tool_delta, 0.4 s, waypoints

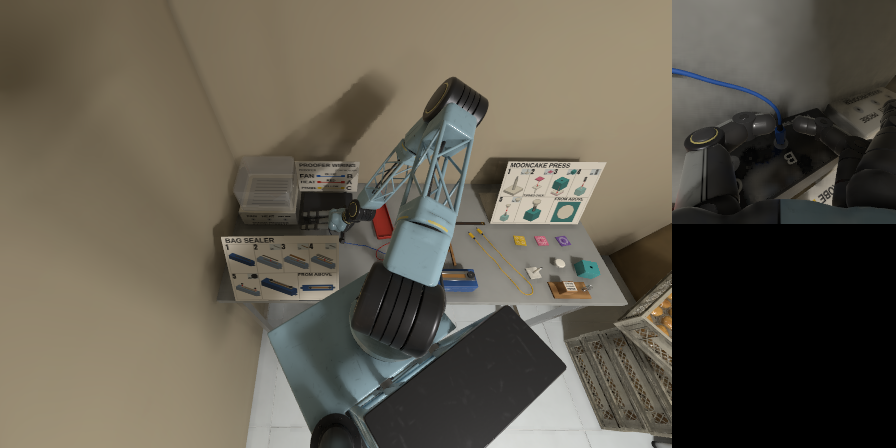R -42 1058 659, -50 83 24, -86 -50 -6, 20, tips 0 -22 158, 30 124 157, 0 21 160, -30 125 157. Base. Head -32 57. Camera 1096, 0 84 54, 100 0 0

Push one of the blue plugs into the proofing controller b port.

R505499501504500496499t500500500i500500500m500500500r500500500 B500500500
